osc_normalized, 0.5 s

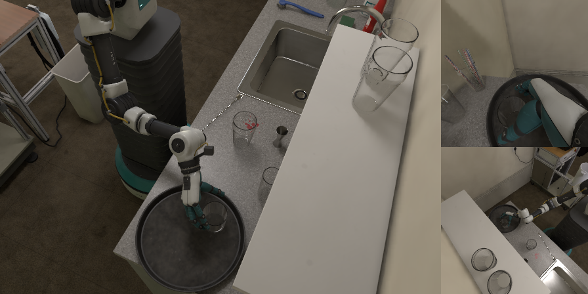R 572 -512 111, 71 0 -71, -1 -100 0, 96, tips 15 -13 123, 21 105 124, 4 107 125, -13 106 122, -27 101 104. Camera 706 -867 1079, -18 50 -85, 91 41 5

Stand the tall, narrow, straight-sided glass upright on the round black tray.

[0.120, 0.342, 0.464, -0.085, 0.023, 0.100, -0.99, 0.000, 0.000, 0.000, 0.000, 0.000, 0.000, 0.000, 0.000, 0.000, 0.000, 0.000, 0.000, 0.000, 0.000, 0.000]
